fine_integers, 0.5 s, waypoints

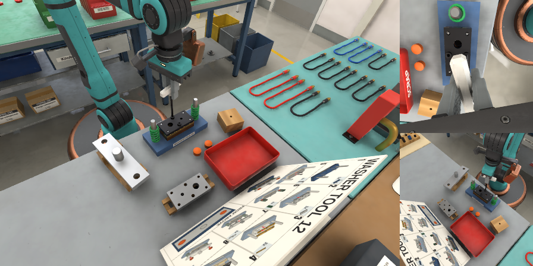R 452 136 167, 0 0 -100, -92 -39 0, 15. Camera 892 -63 575, -51 37 -77, 52 85 6
45184,13639,16653,26204,-17301,-19,1527

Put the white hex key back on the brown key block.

45237,13652,16290,27481,-15214,33,0
